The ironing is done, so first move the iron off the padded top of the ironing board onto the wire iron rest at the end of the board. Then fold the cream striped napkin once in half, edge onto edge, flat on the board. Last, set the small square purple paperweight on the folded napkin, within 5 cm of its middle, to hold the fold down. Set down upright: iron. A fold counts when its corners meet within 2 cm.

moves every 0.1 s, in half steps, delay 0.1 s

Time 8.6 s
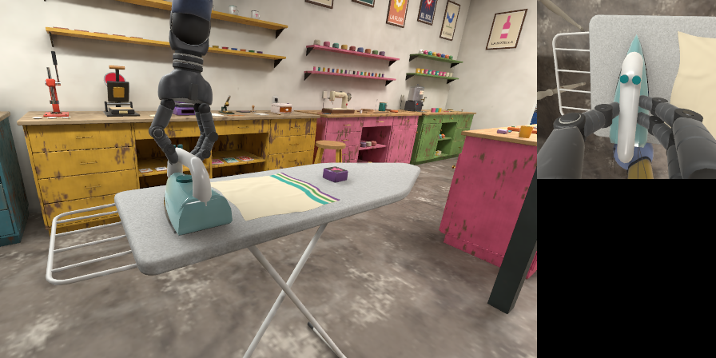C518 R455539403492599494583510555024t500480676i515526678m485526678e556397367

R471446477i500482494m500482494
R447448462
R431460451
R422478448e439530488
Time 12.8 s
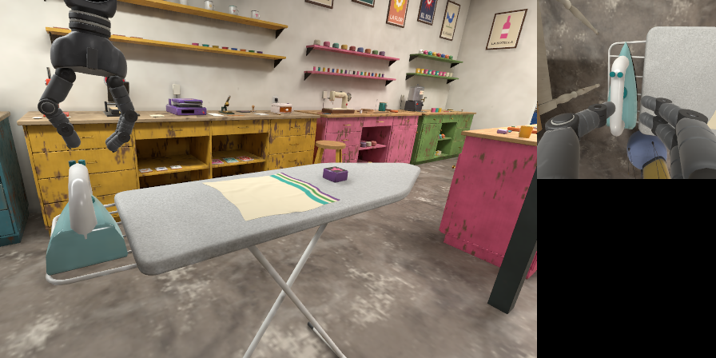C518 R424526384490599494583511554043t500468676i515533678m485533678e538399359

R596518556
R595518554502502496500
R597518553
R597518553502502496500
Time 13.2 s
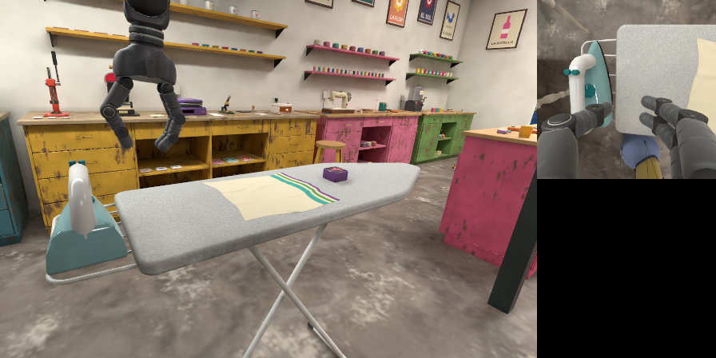C518 R443531396492600495584509553045t500466676i515533678m485533678e552399367

R596518556504502495500
R594518557
R596518556502502496500e549518529
R596518556504502495500e549520529
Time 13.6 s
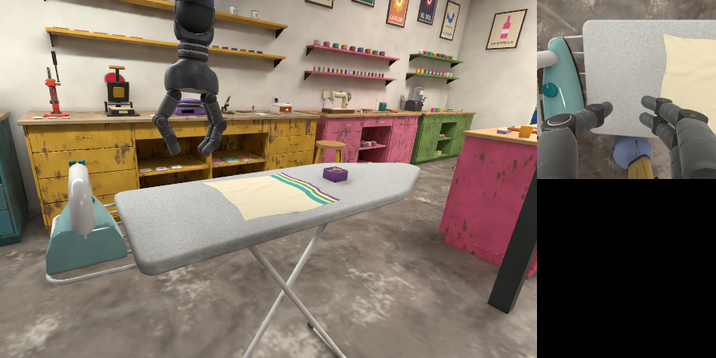C518 R463535408494600497585507552045t500466676i515533678m485533678e566400373

R595518554
R595518554502502496500
R596518556502502496500
R596518556504502495500
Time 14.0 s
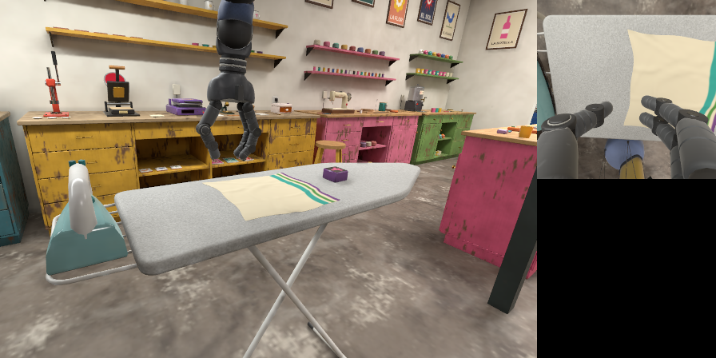C518 R483540420497600498586504551045t500466676i515533678m485533678e579402378

R595518554
R594524552502502496500
R586540548502500496500
R573558541502500496500
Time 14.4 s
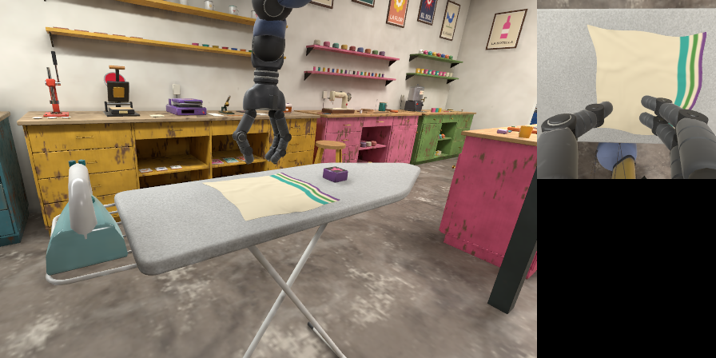C518 R502545432499600499586502550045t500466676i515533678m485533678e589405381

R549568526
R528570514
R511556504
R506540498e491538514
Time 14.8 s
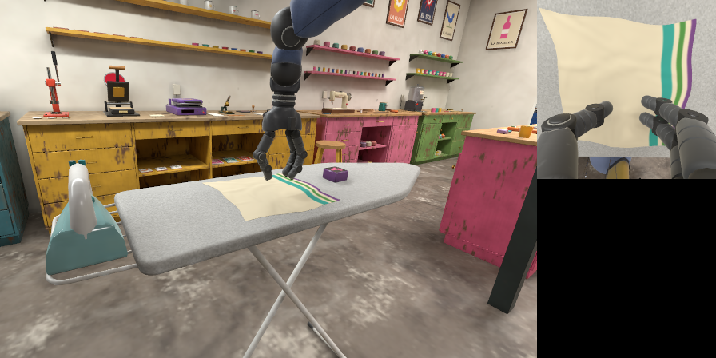C518 R511560438500600499586500550045t500466676i515533678m485533678e590413385

R502516496e493528510
R502502496
hold
hold
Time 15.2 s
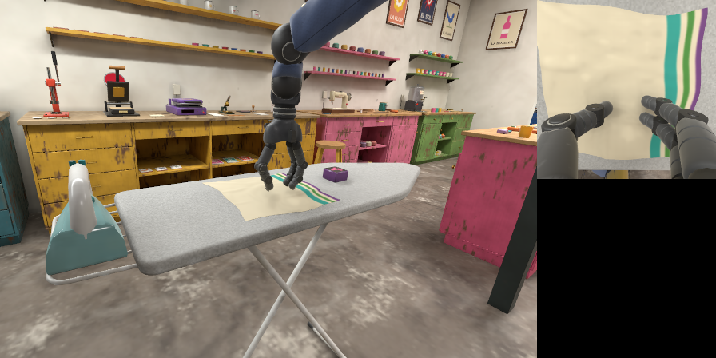C518 R511564438500600500586500550045t500466676i515533678m485533678e590415386

hold
hold
hold
R500496497
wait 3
R502498496t500505500i500495500m500494500
R502500496500498500500
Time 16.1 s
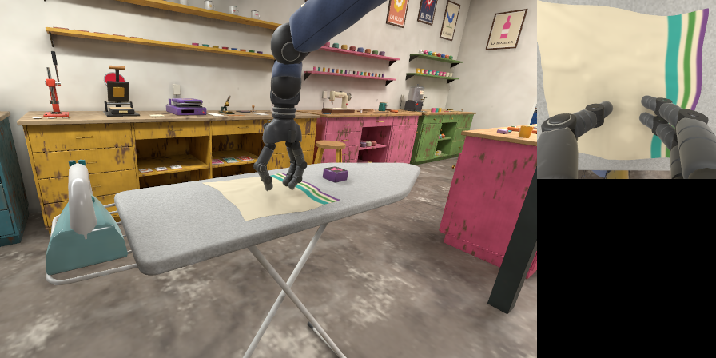C518 R511564438500600500586500550044t500466676i515533678m485533678e590415386

R500500497500496500500i500494500m500494500
R500498497i500498500m500498500
Rt500509498i500493498m500493498
R503498498t500502499i500497499m500497499
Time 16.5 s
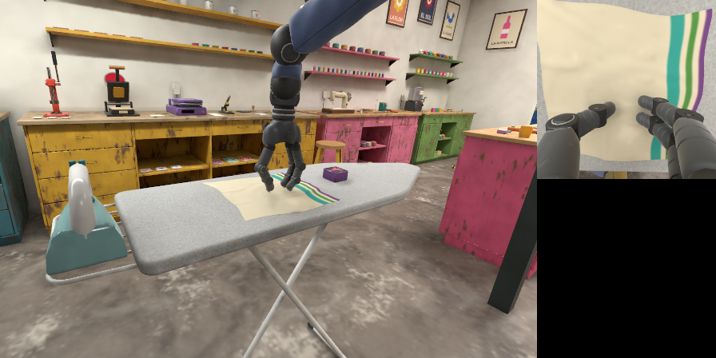C518 R511565438500600499586500552034t500471676i515527678m485527678e589416386

R503500498t500508498i500493498m500493498
R503502498t500497501i500501501m500502501
Ri500502501
R500498497
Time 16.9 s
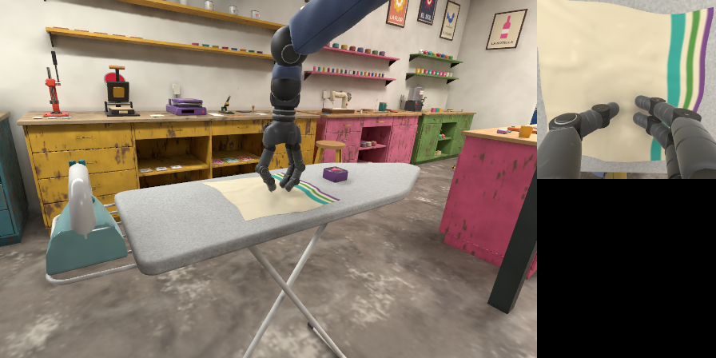C518 R511566438500600499585500552025t500476675i515523677m485523677e589416386

hold
hold
R503496498
R503498498
R503500498
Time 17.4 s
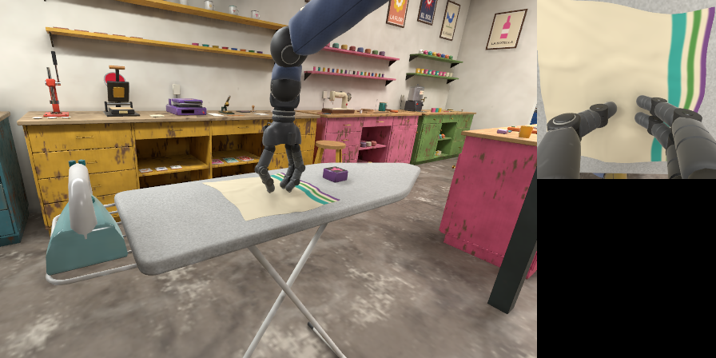C518 R511566438500600499586500552030t500473676i515525678m485525678e589416386

hold
R500500497
R500500497
hold
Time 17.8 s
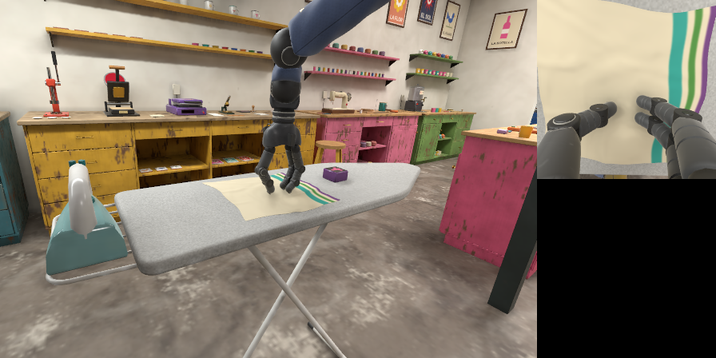C518 R511567438500600499585500552030t500473676i515525678m485525678e589417386

hold
R503498498
Rm500501500
R503500498
hold
R502502496
Rm500502501
Rt500500501
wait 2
R503502498t500504500i500497500m500497500
Rt500505500i500495500m500495500
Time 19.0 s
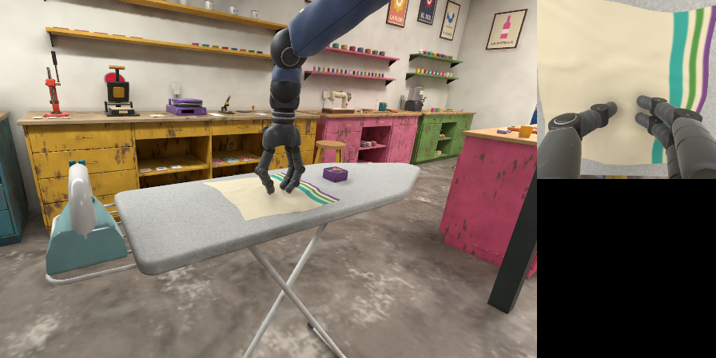C518 R511567438500600499585500552029t500474677i515525678m485525678e589417386

R503500498
Rt500501500i500495500m500495500
Rt500499500i500495500m500495500
Ri500495500m500495500
